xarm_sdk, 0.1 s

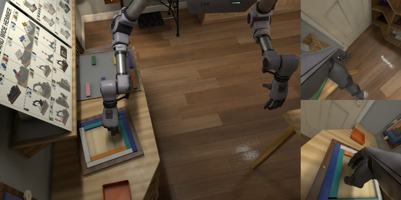R 349 -461 867, -7 1 -100, 100 -2 -7, 32, tips 15 23 124, 23 71 125, 5 70 125, -11 40 66, -27 38 59. L 224 299 915, -39 0 -92, -92 -1 39, 96, tips 15 12 123, 26 -105 124, 5 -106 125, -16 -106 122, -40 -102 103. Base. Camera 891 -280 1881, -57 -1 -82, 2 100 -3
right.set_servo_cartesian([349.5, -460.7, 867.2, -175.8, -0.4, 88.7])
right.set_gripper_position(284)
right.move_thumb(15.1, 23.4, 124.3)
right.move_index(22.6, 70.7, 125.4)
right.move_middle(5.0, 70.3, 125.5)
right.move_ring(-11.3, 40.2, 65.9)
right.move_little(-27.1, 37.8, 59.3)
left.set_servo_cartesian([223.6, 299.2, 915.5, 157.3, 0.0, -89.4])
left.set_gripper_position(850)
left.move_thumb(15.0, 12.0, 123.1)
left.move_index(25.9, -105.4, 124.4)
left.move_middle(5.0, -106.2, 125.3)
left.move_ring(-16.1, -106.3, 121.7)
left.move_little(-39.7, -102.0, 103.2)
base.move(0.0, 0.0, 0.0)

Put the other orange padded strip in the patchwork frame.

right.set_servo_cartesian([301.1, -442.9, 866.6, -173.3, -0.1, 80.2])
right.move_thumb(14.8, 23.2, 124.3)
right.move_index(22.7, 71.3, 125.2)
right.move_ring(-11.4, 40.3, 65.6)
right.move_little(-27.2, 37.7, 59.1)
left.set_servo_cartesian([223.5, 299.2, 915.5, 157.4, 0.1, -89.4])
base.move(-0.1, 0.0, 0.0)
